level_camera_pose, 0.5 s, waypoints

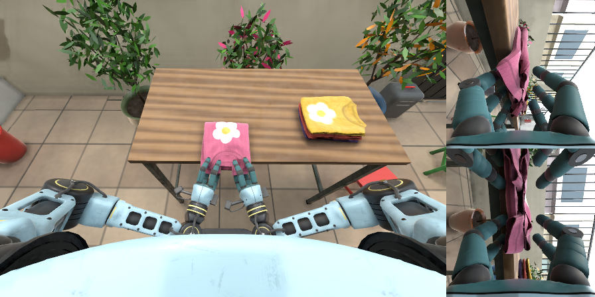R 58 554 244, -29 0 96, 0 -100 0, 42, tips 19 -26 131, 19 32 131, -19 29 131, -19 -30 131. L -34 553 245, 30 0 95, 0 -100 0, 39, tips 19 26 131, 19 -29 131, -19 -29 131, -19 29 131. Base. Head 0 60. Camera 568, 0 87 50, 100 0 0
R514638311471500596500400500042t500500500i500500500m500500500r500500500 L492638311530500595500400500039t500500500i500500500m500500500r500500500 B500500500 E500500

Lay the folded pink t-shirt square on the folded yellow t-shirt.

R514638311471500596500400500023t500510500i500490500m500491500r500510500 L492638311530500595500400500021t500490500i500509500m500509500r500490500
